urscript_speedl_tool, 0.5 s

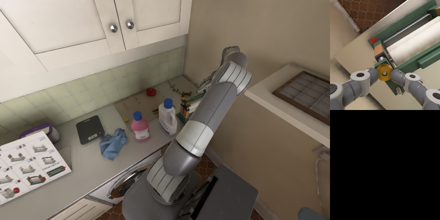R 350 632 730, -11 99 2, -99 -11 6, 18, tips 0 -22 175, 30 110 169, 0 19 177, -30 101 173. Base. Head -49 49. Camera 861, 0 76 65, 100 0 0

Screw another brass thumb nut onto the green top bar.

speedl(in_tool([0.001, -0.003, -0.002, 0.12, -0.12, 1.76]), a=5)
rq_move(248)
set_thumb([0.000, 0.006, -0.002])
set_index([0.000, -0.013, 0.007])
set_middle([0.000, -0.008, -0.004])
set_ring([0.000, -0.010, 0.004])
set_base([0.000, 0.000, 0.000])
set_head([0.00, 0.00])
